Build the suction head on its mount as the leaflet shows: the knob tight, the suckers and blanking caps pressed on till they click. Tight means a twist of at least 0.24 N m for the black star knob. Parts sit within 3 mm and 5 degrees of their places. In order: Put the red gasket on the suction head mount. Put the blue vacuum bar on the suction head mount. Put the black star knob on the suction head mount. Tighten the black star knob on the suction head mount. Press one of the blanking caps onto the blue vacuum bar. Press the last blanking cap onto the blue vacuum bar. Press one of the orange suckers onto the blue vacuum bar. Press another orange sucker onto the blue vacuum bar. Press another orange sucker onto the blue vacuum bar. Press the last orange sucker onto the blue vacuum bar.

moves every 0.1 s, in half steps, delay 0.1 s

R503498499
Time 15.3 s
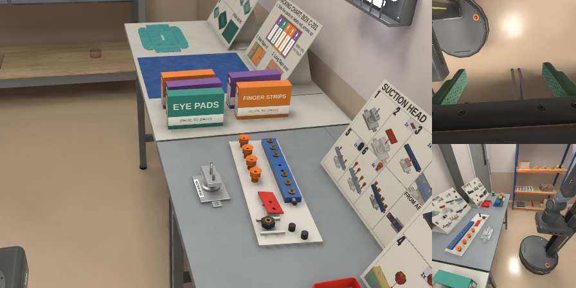C531 R336621532500600500477500597110e371546448

B504502500
B515507500
B529514500
B541521500
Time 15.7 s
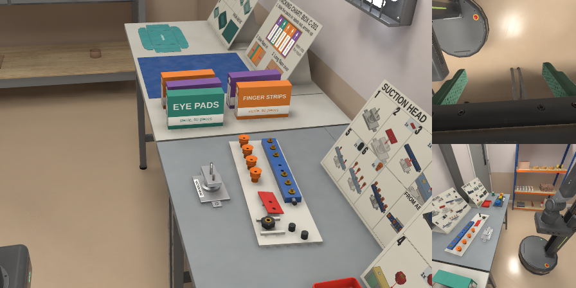C531 R341621536501600500477500597110e376546452

B548524500
B549524500
B545522500
B536518500
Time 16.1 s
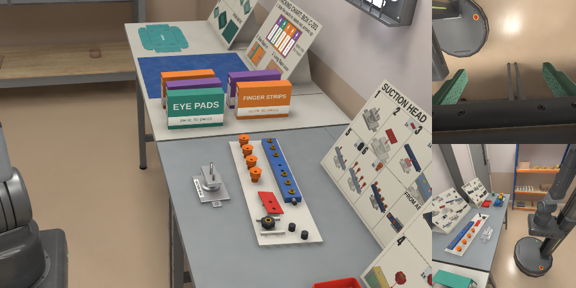C531 R359621551500600500477500597110e394546467

B523512500
hold
hold
R498500495500500500460 B500500500
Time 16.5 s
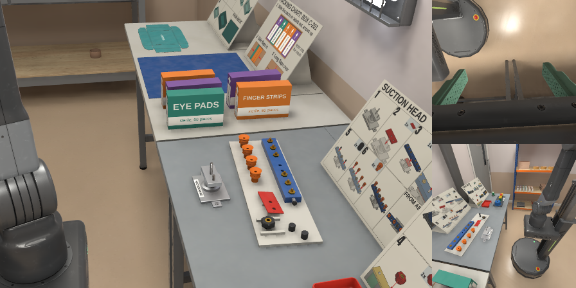C531 R364621556500600500477500597110e399546471

R519506495500496500460
R543512492500492500460
R564518482500486500500
R583524474500480500460
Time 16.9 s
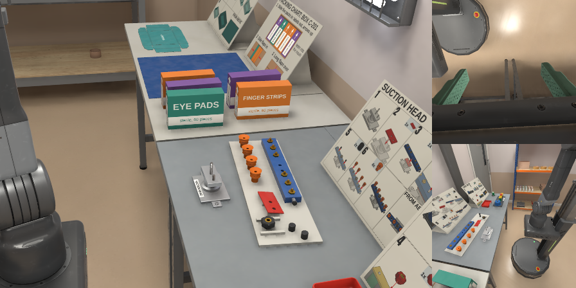C531 R372623554500600500471500596084e402545468

R597528472500476500475
R602530470500476500500
R605532468500476500500
R605532467501474498500
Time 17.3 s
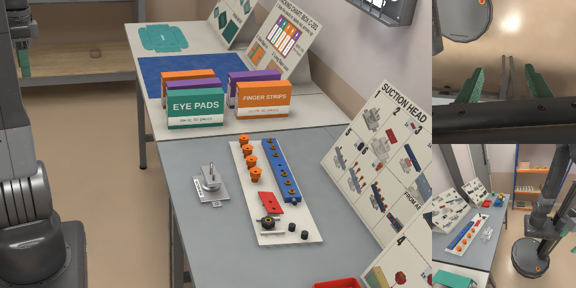C531 R393630548499600500454500589059e408544461

R605530467501474498500
R605528467501476498500
R605530468501476498500
R603530468501474498500
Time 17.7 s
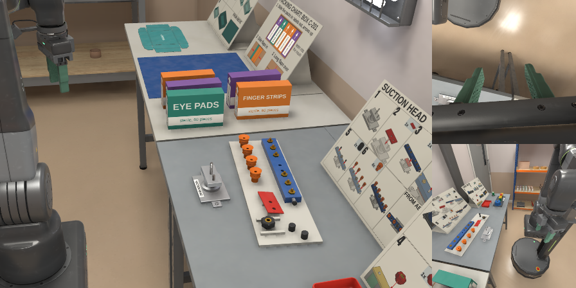C531 R413636542500600500440500580059e410543457

R603532468498474499500
R603532468498476499500
R605530468501476498500
R605530468501474498500
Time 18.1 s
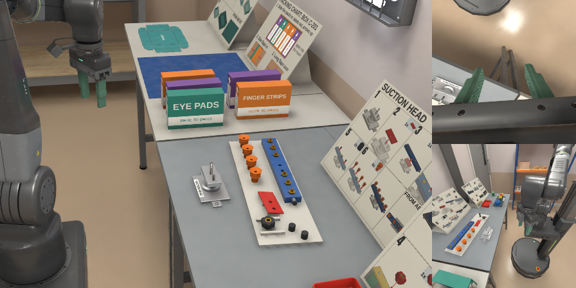C531 R437644535499600500425499566059e411543457

R605530468499474497500
R605532468499476497500
R604532470501476498500
R604532470501474498500
